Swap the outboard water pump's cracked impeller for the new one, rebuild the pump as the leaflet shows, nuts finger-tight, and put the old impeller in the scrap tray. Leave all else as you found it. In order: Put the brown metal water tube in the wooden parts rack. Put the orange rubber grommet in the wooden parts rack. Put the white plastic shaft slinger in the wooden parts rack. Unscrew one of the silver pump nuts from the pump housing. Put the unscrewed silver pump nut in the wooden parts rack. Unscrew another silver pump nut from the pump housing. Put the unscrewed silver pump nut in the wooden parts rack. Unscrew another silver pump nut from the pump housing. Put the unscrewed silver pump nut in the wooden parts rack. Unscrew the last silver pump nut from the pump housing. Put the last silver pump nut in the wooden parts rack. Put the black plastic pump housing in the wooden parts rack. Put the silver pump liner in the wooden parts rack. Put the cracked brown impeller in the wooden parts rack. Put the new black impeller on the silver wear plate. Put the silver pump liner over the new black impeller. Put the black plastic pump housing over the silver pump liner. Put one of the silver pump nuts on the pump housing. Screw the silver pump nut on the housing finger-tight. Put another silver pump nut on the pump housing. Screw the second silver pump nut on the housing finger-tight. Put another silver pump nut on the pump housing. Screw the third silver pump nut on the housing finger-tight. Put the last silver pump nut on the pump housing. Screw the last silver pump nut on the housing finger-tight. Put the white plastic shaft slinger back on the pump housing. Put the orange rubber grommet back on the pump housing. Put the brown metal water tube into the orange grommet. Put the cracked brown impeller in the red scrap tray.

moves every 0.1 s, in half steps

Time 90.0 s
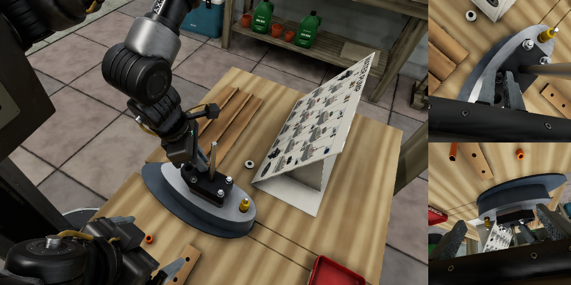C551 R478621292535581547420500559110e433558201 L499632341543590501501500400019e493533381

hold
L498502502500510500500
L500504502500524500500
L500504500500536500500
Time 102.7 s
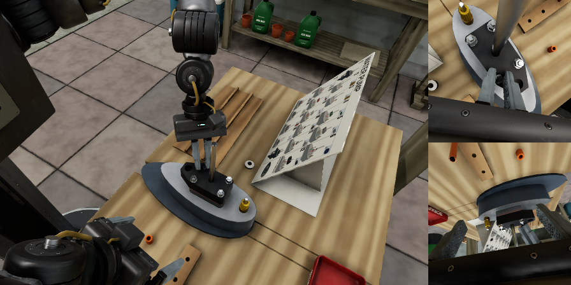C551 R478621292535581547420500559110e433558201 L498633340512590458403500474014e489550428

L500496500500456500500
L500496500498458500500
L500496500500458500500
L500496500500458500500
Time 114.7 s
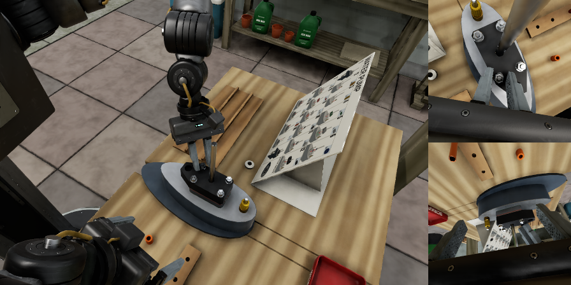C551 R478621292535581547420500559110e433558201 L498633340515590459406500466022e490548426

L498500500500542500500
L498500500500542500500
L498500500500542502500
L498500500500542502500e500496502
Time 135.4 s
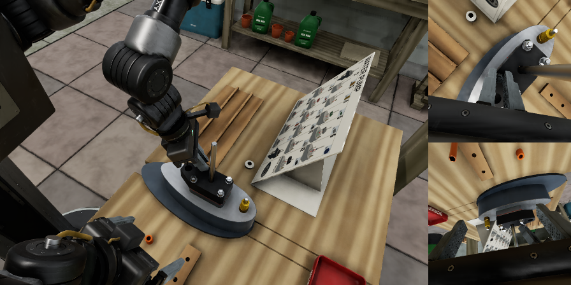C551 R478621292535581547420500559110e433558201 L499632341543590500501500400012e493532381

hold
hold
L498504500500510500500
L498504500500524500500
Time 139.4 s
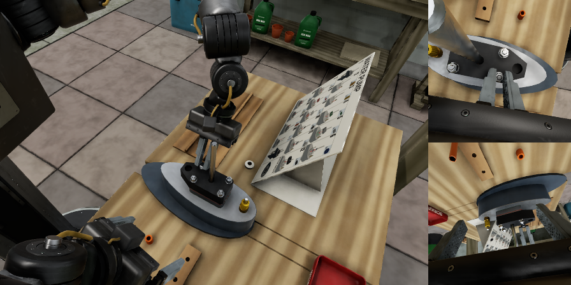C551 R478621292535581547420500559110e433558201 L497632341479590461413500549012e491548423

L498500500502484500500
L500500500502468500500
L500500500500460500500
L500500500500458500500
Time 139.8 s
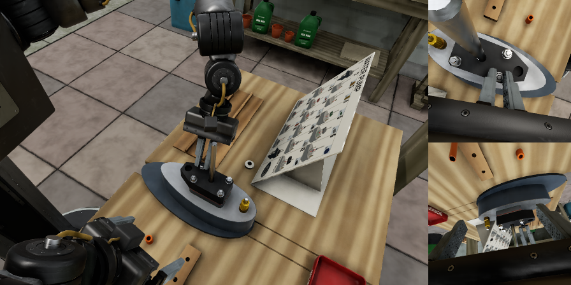C551 R478621292535581547420500559110e433558201 L498632341486590459405500532012e490549426

L500500500500458502500
L500500498500458502500
L500500498500458500500
L502498498500458500500
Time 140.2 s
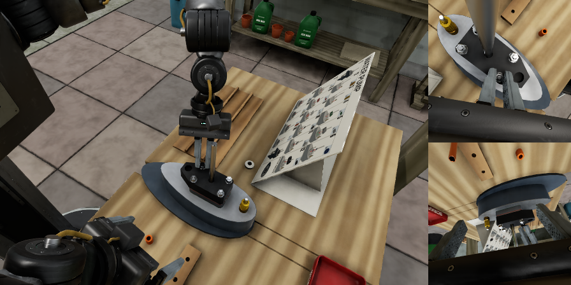C551 R478621292535581547420500559110e433558201 L498632341499590456400500503012e489550429

L502498498500458500500e498494500
L502498498500458500500
L502498500500458500500
L502498500500458500500
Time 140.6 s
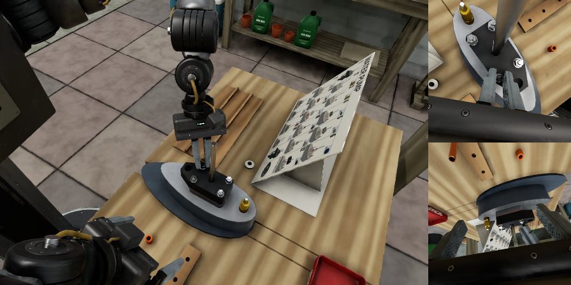C551 R478621292535581547420500559110e432558201 L498632341512590458404500474012e489549428

L502498500500458500500
L502498500500458500500
L504498501498458500500e511480467
L504498499498458500500
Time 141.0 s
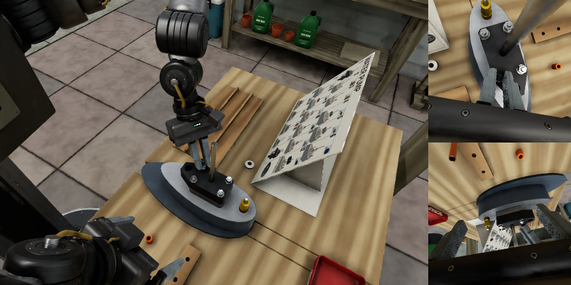C551 R478621292535581547420500559110e433558201 L498632341524590463416500446012e491547423

L504498499500458500500
L504498499500458500500
L504496501500458500500
L504496501500458500500
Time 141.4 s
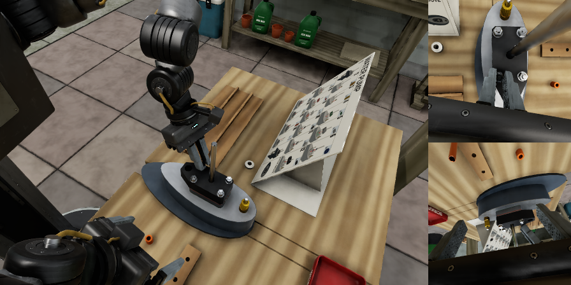C551 R478621292535581547420500559110e433558201 L498632341533590472435500424012e493542412

L504496501500458500500
L504496503500456498500e505468430
L504496501500456498500
L504496501500456498500
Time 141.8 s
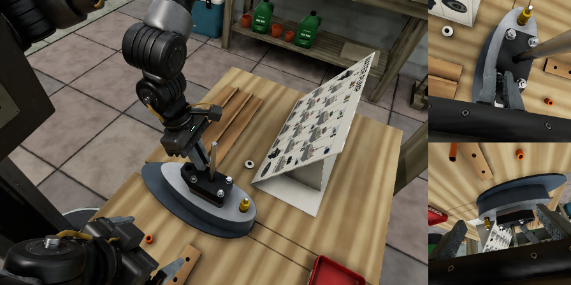C551 R478621292535581547420500559110e433558201 L499632341540590483461500408012e495537398

L504496501500458498500
L504496501500458498500
L504496501500458498500e493476438
L504496503500460498500
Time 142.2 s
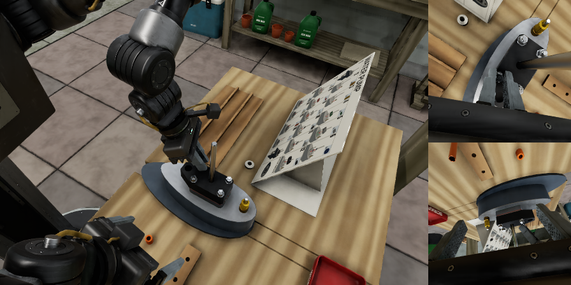C551 R478621292535581547420500559110e433558201 L499632341543590496489500401012e494533386

L504496501500474498500
hold
hold
hold
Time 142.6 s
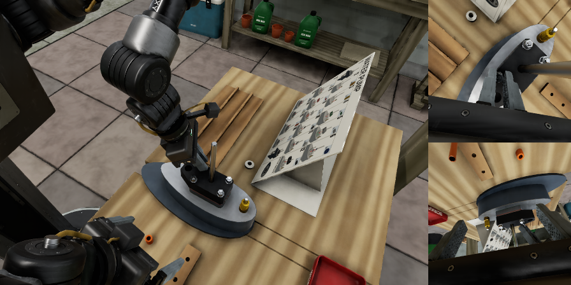C551 R478621292535581547420500559110e433558201 L499632341543590501501500400012e493532381

hold
L502496500500500498514
L502496500500500498510
L502496500500500500500
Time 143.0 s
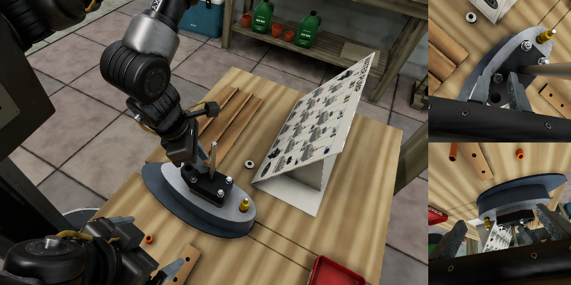C551 R478621292535581547420500559110e433558201 L499632341544590501501500400026e493532381

hold
hold
hold
L498502500500510500500
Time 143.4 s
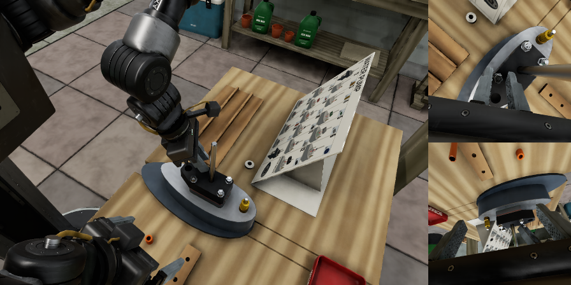C551 R478621292535581547420500559110e433558201 L499631341544590500500500400022e493532381

L498504500500526500500
L500502500500536500500
L500500500500542500500
L500500498500542500500
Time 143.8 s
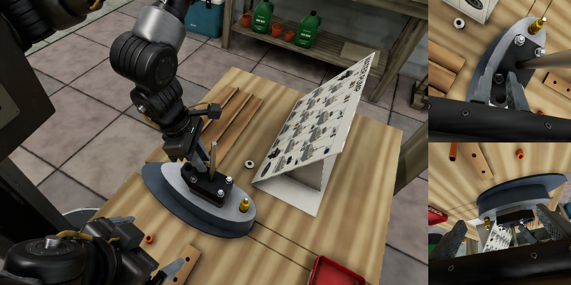C551 R478621292535581547420500559110e433558201 L499632341542590490475501403022e494534390

L498500498500542500500
L498502500498542500500e499520571
L498502500498544500500
L498500500500542500500
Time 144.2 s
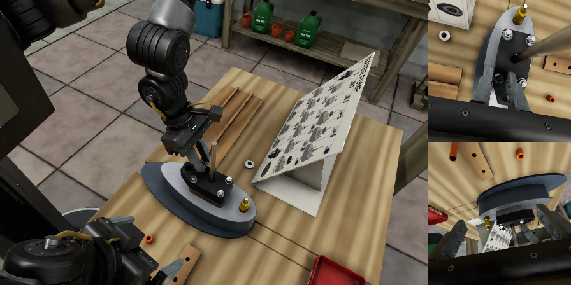C551 R478621292535581547420500559110e433557201 L499632341538590477448500415022e494538403

L498502502500542500500
L498500500500542500500
L498500498500542500500
L498498498500544500500
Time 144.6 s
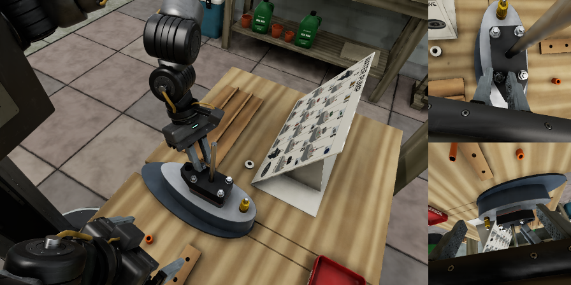C551 R478621292535581547420500559110e433558201 L499632341529590468425501434022e493544416

L498500500498544500500
L498500500498542500500
L498500498500542502500
L498498498500542500500e488506524
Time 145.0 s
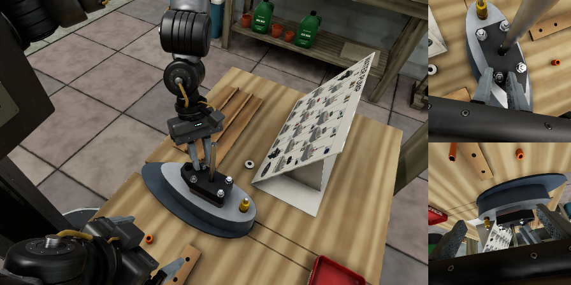C551 R478621292535581547420500559110e433558201 L498632341518590460409500459022e490549425

L498498498500544500500
L498498500500544500500
L498498500500542500500
L498500502500542500500
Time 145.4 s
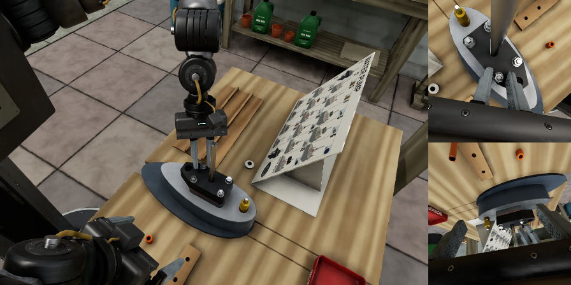C551 R478621292535581547420500559110e433558201 L498632340506590457401500488022e489550429

L498500500500542500500
L498500500500542500500
L496500499500542500500
L498500500500542500500
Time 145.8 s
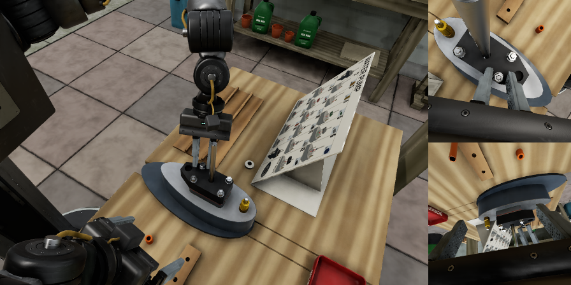C551 R478621292535581547420500559110e433558201 L497632340493590457402500518022e489550428

L498500500500542500500e507490481
L498500500500542500500
L498500502500542500500
L498500502500534500500
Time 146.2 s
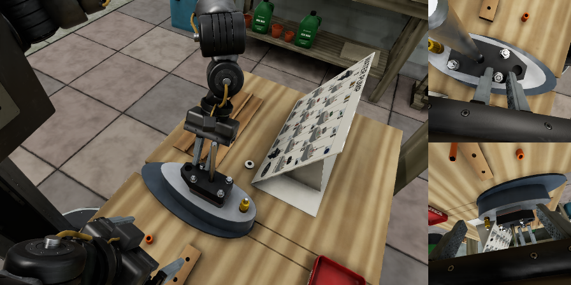C551 R478621292535581547420500559110e433558201 L497632341480590461411501546022e490549424

hold
L500500500
L500500500
hold
L500500500500500500478
hold
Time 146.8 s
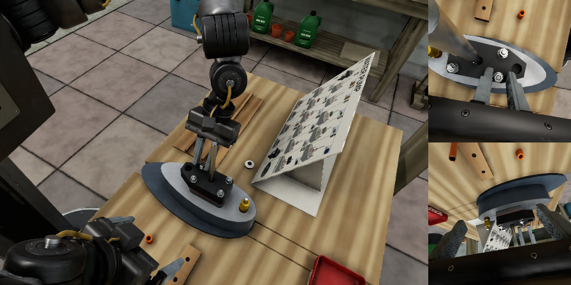C551 R478621292535581547420500559110e433558201 L497632341479590462413500549022e491548423

hold
hold
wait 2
L498500500500498502500
L500500500500484502500
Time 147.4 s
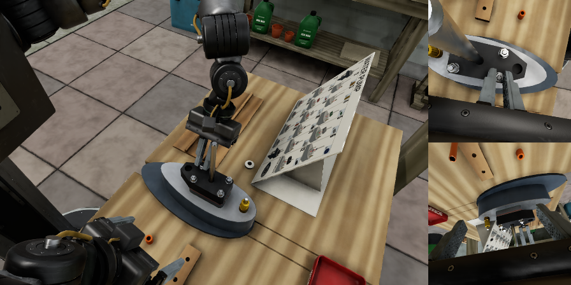C551 R478621292535581547420500559110e433558201 L497632341479590461413500549012e491548423

L500500500500468500500
L500500500500458500500
L502498500500458500500
L502498498500458500500e494498513
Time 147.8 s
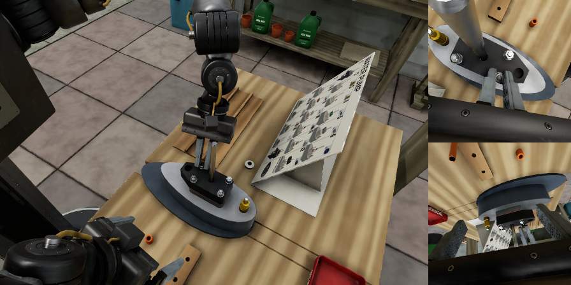C551 R478621292535581547420500559110e433558201 L498632340489590457403501525012e489550427

L502498498500458500500
L502498498500458502500
L502498498500458502500
L502498498500458500500
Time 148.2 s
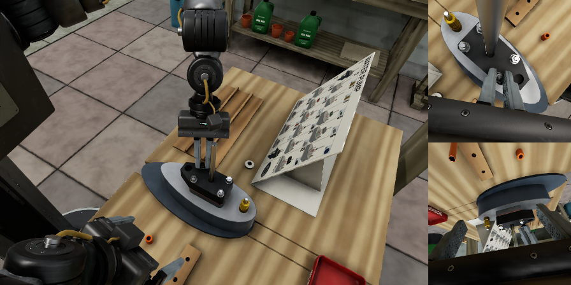C551 R478621292535581547420500559110e433558201 L498632340502590456400500495012e489550429

L502498498500458500500
L502498498500458500500
L502498498500458500500
L502498498500458500500e507484479
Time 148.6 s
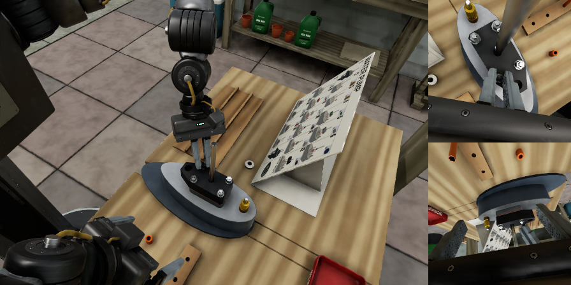C551 R478621292535581547420500559110e433558201 L498632340515590459406500466012e489550427

L502498500500458500500
L502498498500458500500
L502498498500458500500
L502498500500458500500
